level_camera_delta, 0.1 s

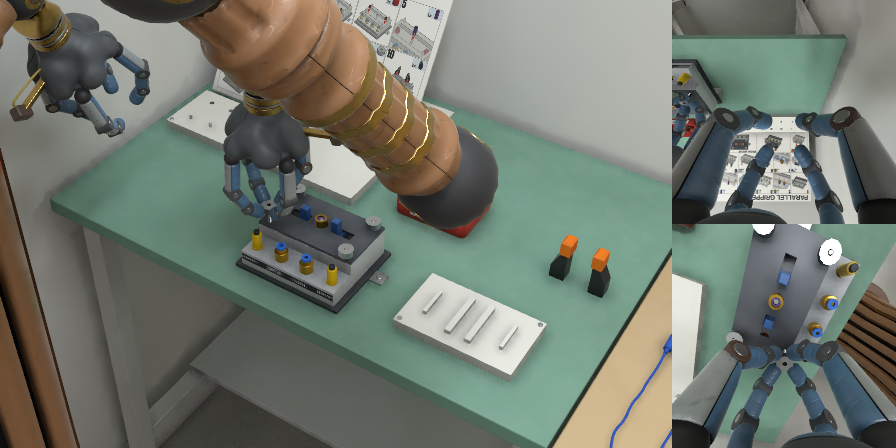R -98 1005 1196, 0 100 0, -85 0 -53, 18, tips 0 -17 178, 19 0 178, 0 20 178, -19 0 178. L -333 881 1280, 26 88 39, -94 33 -12, 50, tips 0 35 179, 35 0 179, 0 -35 179, -34 0 179. Base. Camera 1102, 0 66 75, 100 0 0

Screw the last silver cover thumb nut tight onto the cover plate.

R500502500500500500485t500508495i487502493m500487493r514499492 L500500500500500500499t500500499i500500500m500500500r500500500 B500500500
